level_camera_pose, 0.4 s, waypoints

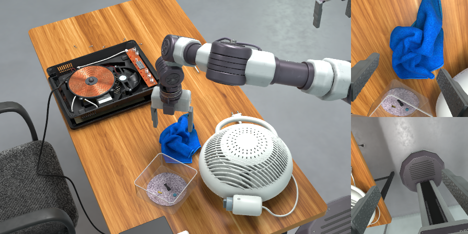R 432 1109 1425, 0 100 0, 92 0 39, 104. L -62 1327 1203, 0 100 0, 98 0 -20, 97. Camera 2171, -3 73 68, 100 4 0
R608777606500600500592500539104 L485832551500600500598500480097

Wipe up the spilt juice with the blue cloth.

L485819551500600500598500480104
